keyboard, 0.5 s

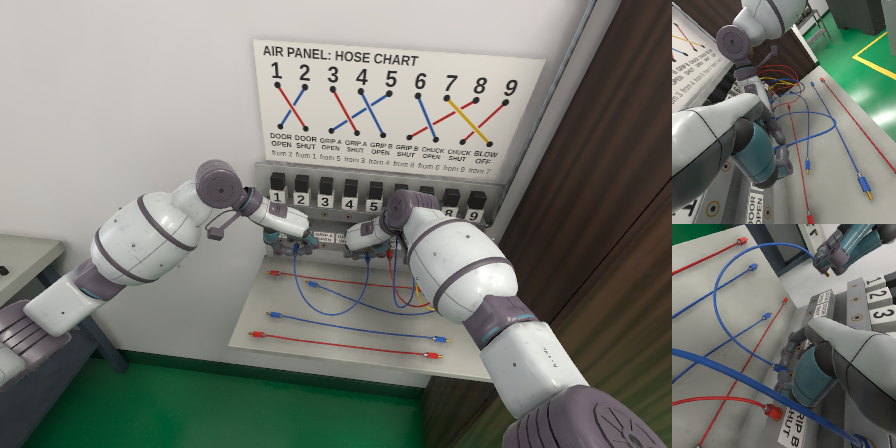R 115 601 619, 23 88 42, -97 16 20, 0, tips 28 45 134, 32 70 136, 8 55 78. L -74 535 546, 12 98 18, -99 13 -2, 0, tips 25 -45 133, 27 -72 136, 8 -56 78. Base. Camera 708, 3 63 78, 100 -4 0

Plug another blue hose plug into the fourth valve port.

R> a4 f3 s18 k7 e2 j1 thumb -2 -6 4 index -1 4 3 B 0 0 0.1
